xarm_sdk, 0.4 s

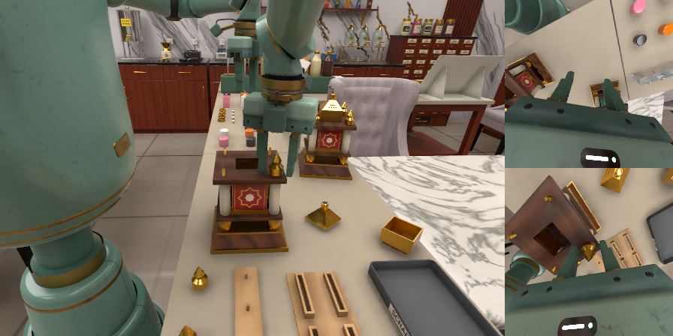R 400 -2 172, -1 0 -100, 93 -38 -2, 39. L 364 332 250, 0 0 -100, 57 82 0, 54. Base. Camera 325 -437 386, 7 89 -44, 100 -7 2
right.set_servo_cartesian([400.0, -1.8, 171.6, -179.1, 0.1, 67.8])
right.set_gripper_position(304)
left.set_servo_cartesian([364.4, 332.2, 250.3, -179.8, 0.1, 145.0])
left.set_gripper_position(414)
base.move(0.0, 0.0, 0.0)

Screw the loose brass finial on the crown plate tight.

right.set_servo_cartesian([400.1, -1.8, 171.8, -179.1, 0.1, 67.7])
right.set_gripper_position(280)
left.set_servo_cartesian([364.4, 332.1, 250.3, -179.9, 0.1, 145.0])
base.move(0.0, 0.2, 0.0)
